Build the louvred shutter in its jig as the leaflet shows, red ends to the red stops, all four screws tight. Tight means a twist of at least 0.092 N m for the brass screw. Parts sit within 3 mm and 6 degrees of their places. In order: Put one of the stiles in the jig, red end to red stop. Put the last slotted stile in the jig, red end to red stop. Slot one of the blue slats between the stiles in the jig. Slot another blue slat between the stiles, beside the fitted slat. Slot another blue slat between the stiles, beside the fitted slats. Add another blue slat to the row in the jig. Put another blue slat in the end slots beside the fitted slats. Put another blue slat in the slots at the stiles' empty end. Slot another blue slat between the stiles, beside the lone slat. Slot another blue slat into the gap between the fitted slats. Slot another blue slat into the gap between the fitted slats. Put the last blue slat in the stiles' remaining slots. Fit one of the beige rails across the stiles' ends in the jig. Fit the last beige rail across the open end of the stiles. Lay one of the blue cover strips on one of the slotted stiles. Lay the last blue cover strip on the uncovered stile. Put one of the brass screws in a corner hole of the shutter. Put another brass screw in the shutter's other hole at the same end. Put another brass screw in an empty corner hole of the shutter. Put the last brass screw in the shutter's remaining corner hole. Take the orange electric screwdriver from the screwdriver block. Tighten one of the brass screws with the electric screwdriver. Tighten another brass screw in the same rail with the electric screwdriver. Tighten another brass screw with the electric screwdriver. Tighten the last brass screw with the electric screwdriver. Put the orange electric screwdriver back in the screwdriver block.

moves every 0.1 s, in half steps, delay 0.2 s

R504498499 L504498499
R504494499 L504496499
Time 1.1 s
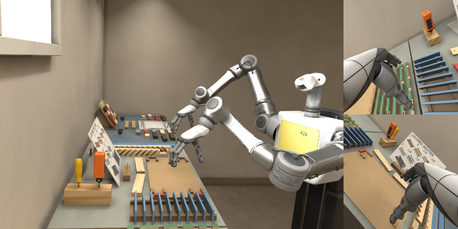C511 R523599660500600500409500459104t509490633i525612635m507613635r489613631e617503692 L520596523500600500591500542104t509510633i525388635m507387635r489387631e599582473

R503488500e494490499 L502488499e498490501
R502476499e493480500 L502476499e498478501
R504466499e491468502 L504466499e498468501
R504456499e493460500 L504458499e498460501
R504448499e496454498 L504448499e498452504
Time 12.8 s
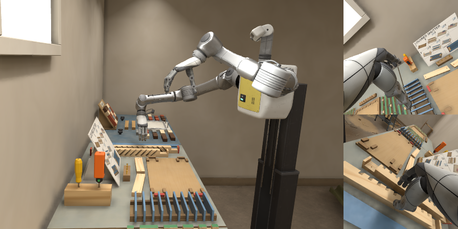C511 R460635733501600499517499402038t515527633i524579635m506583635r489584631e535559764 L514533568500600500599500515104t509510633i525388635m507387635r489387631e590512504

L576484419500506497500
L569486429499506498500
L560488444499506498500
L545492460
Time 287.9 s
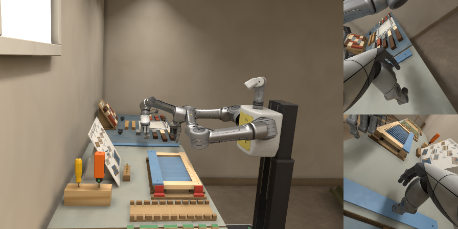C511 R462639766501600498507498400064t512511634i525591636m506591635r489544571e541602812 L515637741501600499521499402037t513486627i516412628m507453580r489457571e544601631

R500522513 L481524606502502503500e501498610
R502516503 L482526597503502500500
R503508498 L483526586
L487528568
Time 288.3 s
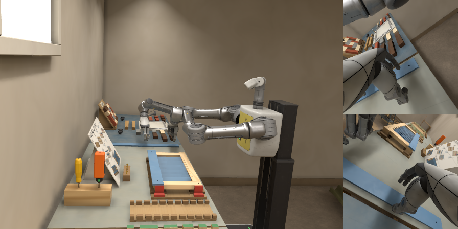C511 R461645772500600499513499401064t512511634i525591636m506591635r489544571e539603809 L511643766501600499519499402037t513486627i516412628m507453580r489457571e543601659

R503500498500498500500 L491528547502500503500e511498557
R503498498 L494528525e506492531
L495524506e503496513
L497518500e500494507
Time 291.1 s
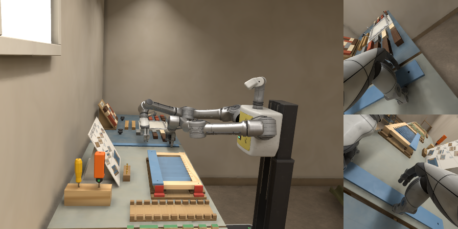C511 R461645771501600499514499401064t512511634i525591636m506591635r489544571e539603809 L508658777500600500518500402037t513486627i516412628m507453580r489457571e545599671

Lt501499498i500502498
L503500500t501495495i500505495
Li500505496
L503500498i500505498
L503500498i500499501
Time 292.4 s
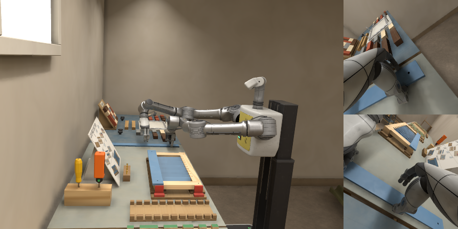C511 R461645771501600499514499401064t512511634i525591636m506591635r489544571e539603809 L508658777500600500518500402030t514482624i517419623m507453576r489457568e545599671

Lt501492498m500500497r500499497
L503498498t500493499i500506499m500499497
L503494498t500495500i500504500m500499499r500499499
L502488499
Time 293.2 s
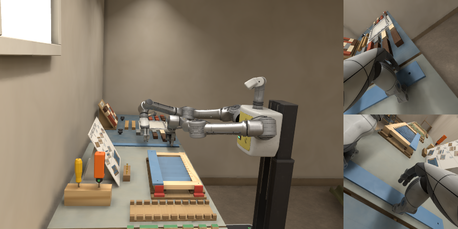C511 R461645771501600499514499401064t512511634i525591636m506591635r489544571e539603809 L508656777500600500517500402027t515479624i517420624m507452572r489455564e545598671

L506478498t500493498i501507499m500500499r500499499
L504484499t500492498i501508498m500500498r500499498
Lt501490498i501510498m500500497r500500498
Lt501490497i502511497r500500498
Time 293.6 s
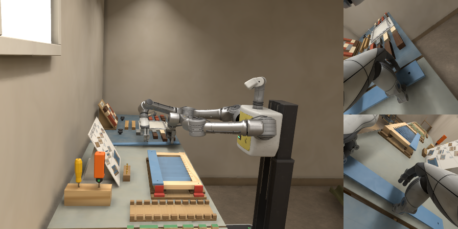C511 R461645771501600499514499401064t512511634i525591636m506591635r489544571e539603809 L509652777500600500518500402027t515480623i517420624m507452573r489455564e545596670

Lt501489497m500499498r500499498
hold
R505498496
R504504495502500499500
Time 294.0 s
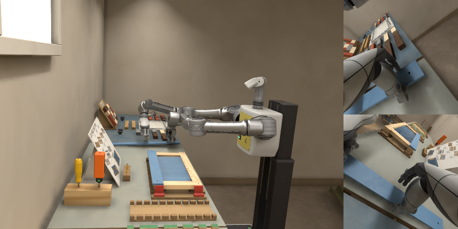C511 R461645771501600499514499401064t512511634i525591636m506591635r489544571e539603809 L509651777500600500518500402028t515479622i517420624m507452569r489454561e545595671

R504510495502502496500
R502516493501502494500
R505520494501500494500
R506522495501500494500
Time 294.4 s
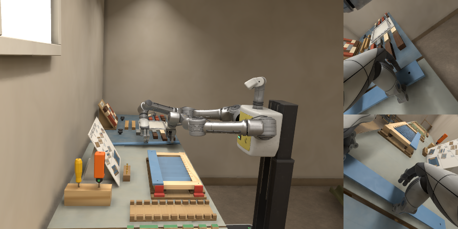C511 R461648771503600500513499401064t512511634i525591636m506591635r489544571e539604807 L509651777500600500518500402028t515479622i517420624m507451569r489453561e545595671

R505520496
R504516499
R504510499
R504504499
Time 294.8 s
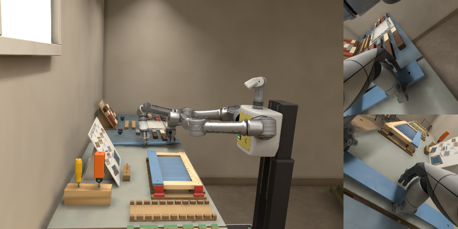C511 R462652770506600500513499401064t512511634i525591636m506591635r489544571e538605806 L509651777500600500518500402028t515479622i517420624m507451569r489453561e545595671

hold
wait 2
R506498501t501503500i500498500m500497500
Rt501505500i500496500m500495500
Rm500495500
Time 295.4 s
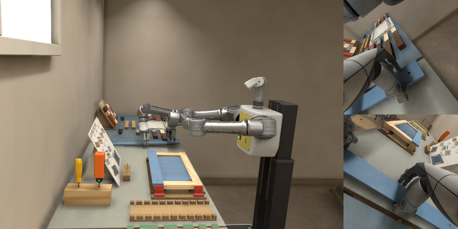C511 R462653770506600500513499401062t512512634i525591636m506590635r489544571e538606806 L509651777500600500518500402028t515479622i517420624m507451569r489453561e545595671

R502498499t501504500i500496500m500495500
Rt501504500i500495500m500495500
Ri500495500m500495500
Rt500499500i500494500m501500500
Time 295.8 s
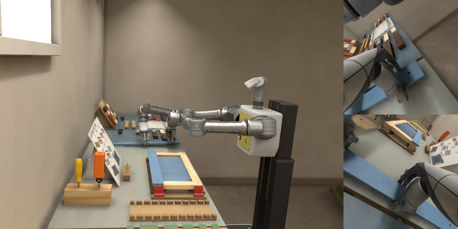C511 R462653771506600500513499401051t513517634i525585636m506583635r489544571e538606806 L509651777500600500518500402028t515479622i517420624m507451569r489453561e545595671

R503498498i500494500
Rt500505499i500498499m500497499
Rt501514499i500496499m499494499r500500497
Rt502521497i499493498m499491498 Lt501492499i500509498m500500499r500500499
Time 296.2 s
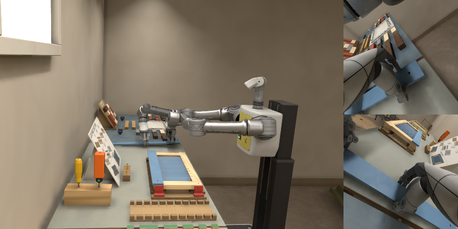C511 R462653771506600500513499401050t513515634i526581636m507582635r489544571e538606805 L509651777500600500518500402028t515479622i518420624m507451569r489453561e545595671

Rt502520497i499491499m500491498r500500497 L503498498t500497499i500503499r500500499
Rt501520496i499490498m500490497r500500497 L504500499t500501500i500499500m500500501r500500501
Rt501520496r500500497 Lm500500501r500500501
Rt501519496r500501497 Lt500501500i500498500
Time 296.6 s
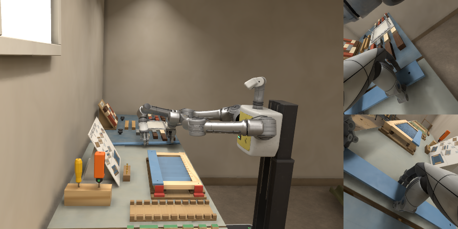C511 R462653771506600500513499401047t513518634i526581635m507581635r489544567e538606805 L509651777500600500517500402028t515480622i517420624m507451568r489453561e545595671

Rt501520497r500501497 Lt500502500i500498500
Rt501520497r500501497 L503496498t499504502i499496501m500501503r500501503
Rt501520497m500490498r500501497 L502488496t498506506i499494504m500501506r500502506
Rt501520497 L502476496t498506506i499493506m500500506r500502507
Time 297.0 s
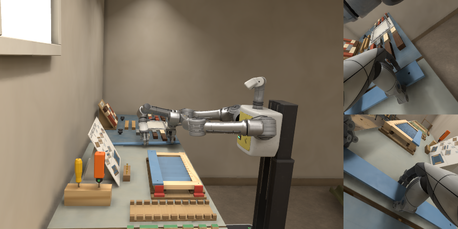C511 R462654771506600500513499401047t513518634i526581635m507581635r489545563e538606805 L509652777500600500518500402032t514482623i517417625m507452570r489454562e545595671

Rt501520497r500501498 L503466490500498500500m500500506r500501505
Rt501520496r500501499 L505458481m500501505r500501504
Rt501520496 L506454462500496500500e490474465
R505494496t501520496 L507450444500494500500e489470443
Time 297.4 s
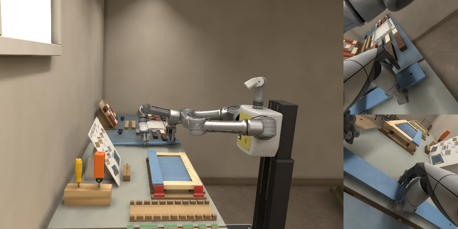C511 R462654771506600500513499401047t513518634i526581635m507581635r489546561e538606805 L509647776500600500518500402041t513488629i516410630m507452577r489456569e544593670

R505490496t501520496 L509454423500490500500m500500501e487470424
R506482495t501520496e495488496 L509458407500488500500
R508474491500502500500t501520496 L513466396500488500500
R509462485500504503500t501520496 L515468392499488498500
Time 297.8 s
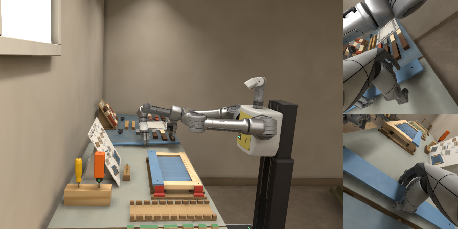C511 R462653770506600500513499401047t513518634i526581635m507581635r489546560e538606806 L510637761499600500525500403040t513488629i516410631m507453580r489456571e542586652

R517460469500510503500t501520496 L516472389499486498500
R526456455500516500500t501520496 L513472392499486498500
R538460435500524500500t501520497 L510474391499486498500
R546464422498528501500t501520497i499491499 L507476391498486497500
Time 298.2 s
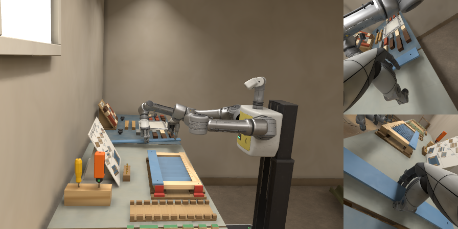C511 R464646766505600500508500400047t513518634i526581635m507581635r489546560e540604809 L512632743499600500533501405040t513488629i516410631m507453580r489456571e542584636

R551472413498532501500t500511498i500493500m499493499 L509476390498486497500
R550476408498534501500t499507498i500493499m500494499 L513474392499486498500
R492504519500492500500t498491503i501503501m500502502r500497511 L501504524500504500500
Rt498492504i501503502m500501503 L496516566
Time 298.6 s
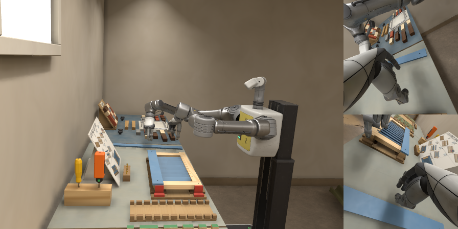C511 R474639748504600500485500401011t517540631i525568634m506568633r489546560e545607818 L514626718499600500543501410040t513488629i516410631m507453580r489456571e549581610

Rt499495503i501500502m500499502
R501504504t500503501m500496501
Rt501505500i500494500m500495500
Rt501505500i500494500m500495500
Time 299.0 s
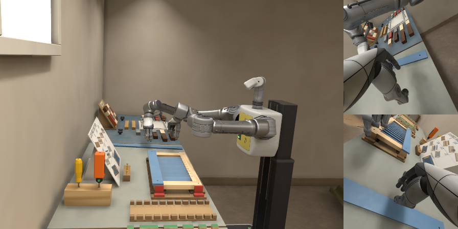C511 R469641756504600499494500400019t516533634i526569636m507568635r489543571e544606816 L512628728500600500539500408041t513488629i516410631m507453580r489456571e546583618

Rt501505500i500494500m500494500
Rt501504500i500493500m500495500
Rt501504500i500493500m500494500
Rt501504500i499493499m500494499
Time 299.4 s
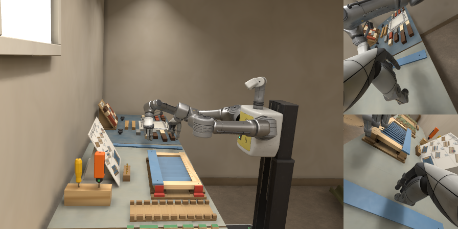C511 R470641755504600500494500400007t517539634i526563636m507561636r489543571e544606816 L513628727499600500539500408041t513488629i516410631m507453580r489456571e546583618

R503496498t499497500i499504499m500505500 L504498502t500498499i500501500
R501498502501498502500t499492500i500510500m500510500 L504504512500502500500t500495500i500505500m500500499r500500499
R500502510500496503500t498489500i500514500m500513500 L504512525500506500500t500499499i500501499m499500500r500500501
R498508517500492503500t498489500i500512500m500511500 L502520542500510500500t500498500i500501500m499500500r500500501
